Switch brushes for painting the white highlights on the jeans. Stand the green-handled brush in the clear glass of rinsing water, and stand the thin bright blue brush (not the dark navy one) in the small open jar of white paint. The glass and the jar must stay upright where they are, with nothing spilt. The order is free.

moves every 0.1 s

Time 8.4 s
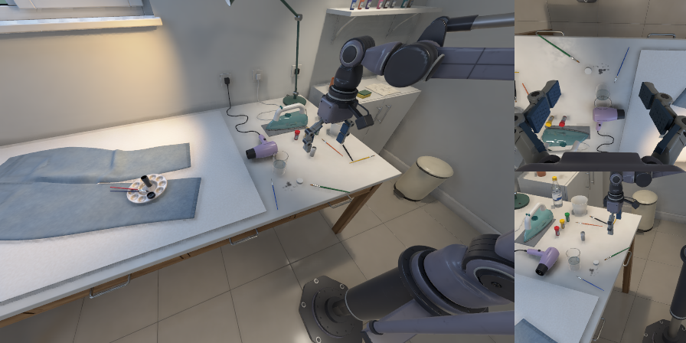C547 R555585352500600500407500465106

R500500500500500500460
R496507500501501500460
R490518500502502500460
R484531500503503501460
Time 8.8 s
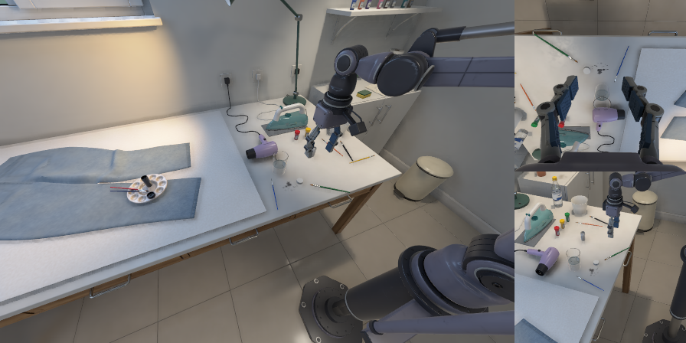C547 R552590352500600502406501466055

R479542499504504501479
R475546498505504501500
R473545499505504501500
R473544501505505502500
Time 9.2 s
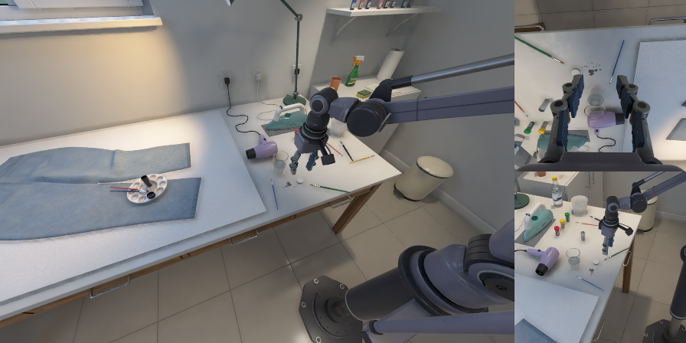C547 R541610351499600509404501472048

R475545501505505502500
R476545500506505502500
R477545501506505501500
R478546502506506501500
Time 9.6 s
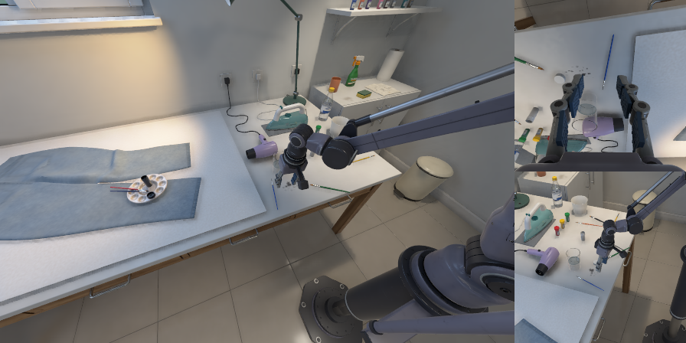C547 R531629352498598518402502480048

R481547502506506502500
R486542500506506502500
R491534500506505502500
R496521500504504501500
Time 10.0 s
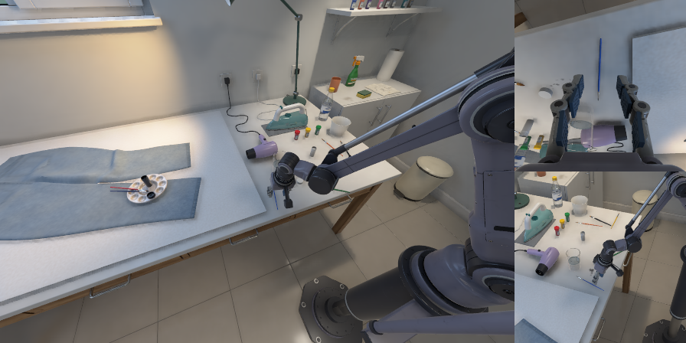C547 R526645352497596526401501488048

R499508500
hold
hold
R499512504500500500485
R499524509500500500469
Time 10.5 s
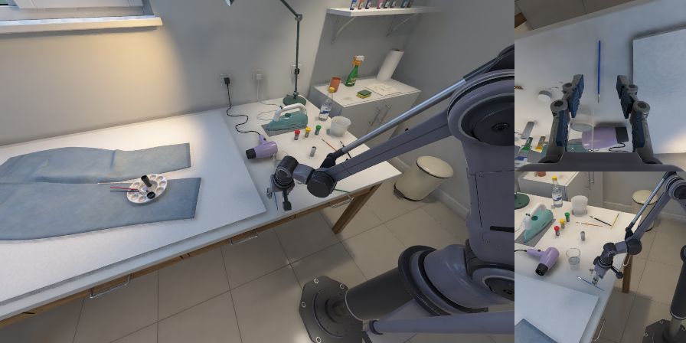C547 R525649353498596528401500490048

R499527509
R500522506
R501516504
R501511502
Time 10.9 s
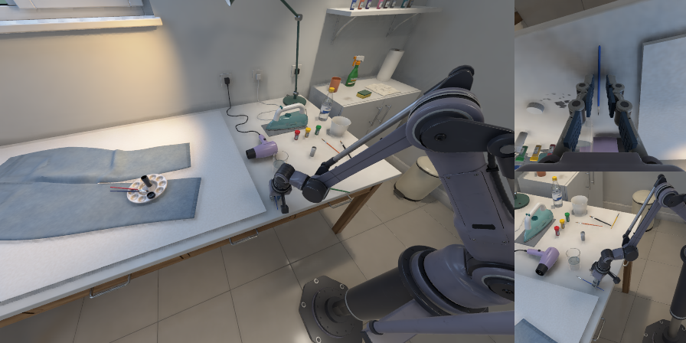C547 R525659356497596528401500490017

R501506500
R500504500
R500504500500500500492
R500504500500500500492
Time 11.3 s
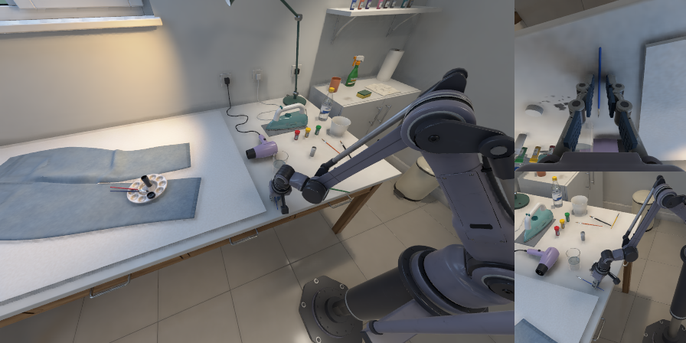C547 R525660356497596528401500490017

R500504500500500500492
R500503500500500500495
hold
hold
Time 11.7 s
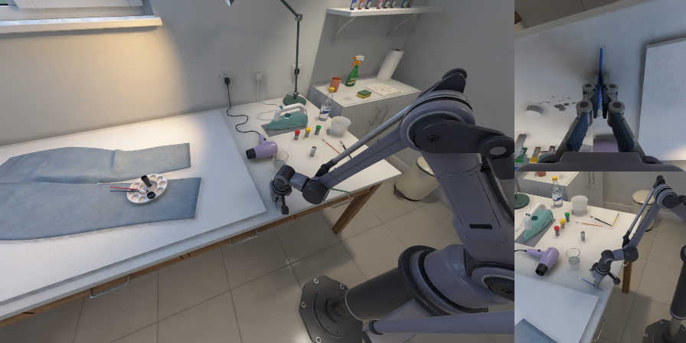C547 R525660356497596528401500490002

R500496500
R501485500
R502471500
R502461500
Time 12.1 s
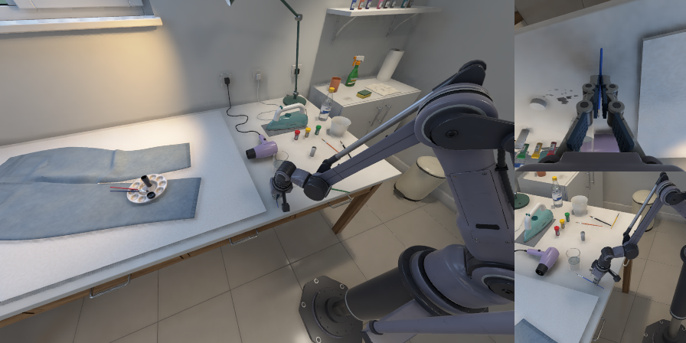C547 R526656356497596528401500490002

R501466500
R500483501
hold
R500500500
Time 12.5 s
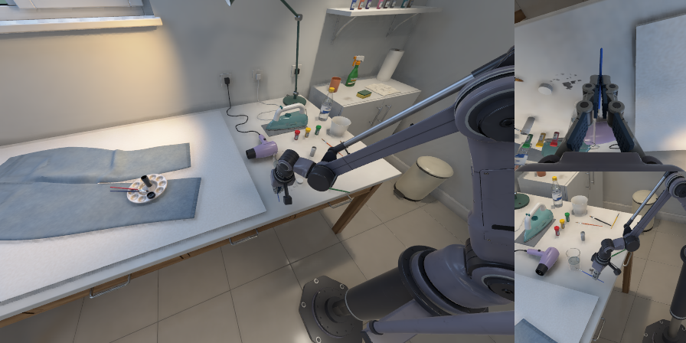C547 R526645356497596528401500490002

hold
R504498499499499498500
R511496498497495495500
R519494497496492492500
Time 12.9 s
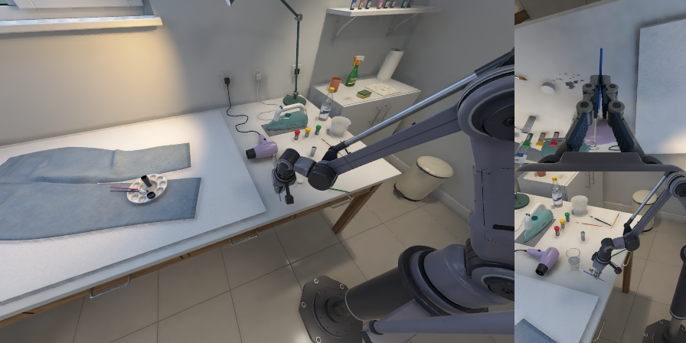C547 R528644356500597526401503487002

R525492496495489489500
R529491497494487488500
R529490499493487487500
R528490500493487487500
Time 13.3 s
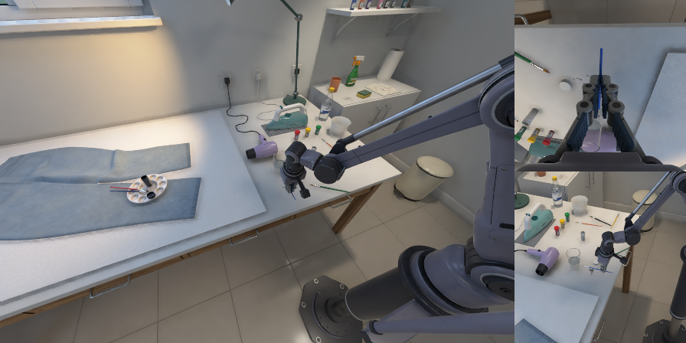C547 R540640354512598519407517468002

R526490501494487487500
R525489503494487487500
R524488505494487487500
R523488508494487487500
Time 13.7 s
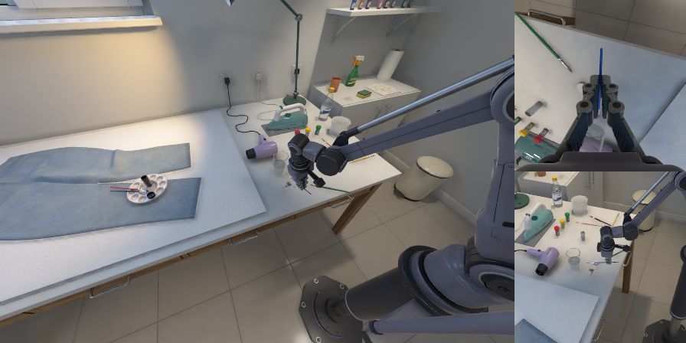C547 R549636355525596514418529451002

R523488510494487487500
R522488512493487487500
R521488513494487487500
R519488515494487487500
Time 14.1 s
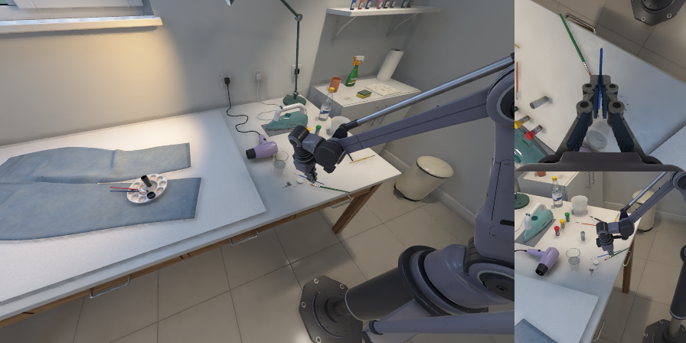C547 R560630360542590511438537431002

R518488517494487487500
R517489520494487487500
R516489521494487487500
R516489522494487487500
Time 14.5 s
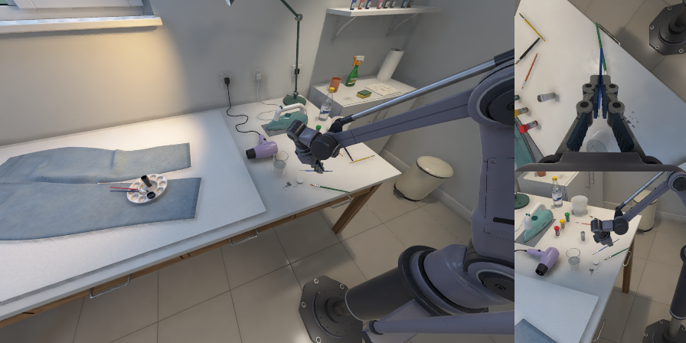C547 R568625368556582512460540417002

R515489524494487488500
R514490525494487487500
R511491526494487487500
R509492527494487487500
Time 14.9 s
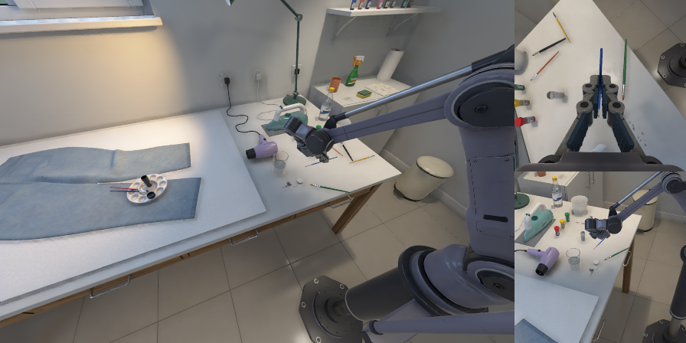C547 R573621379568571517484537408002

R509492529494486487500
R510491532494486488500
R509490535494487488500
R508490537494487487500
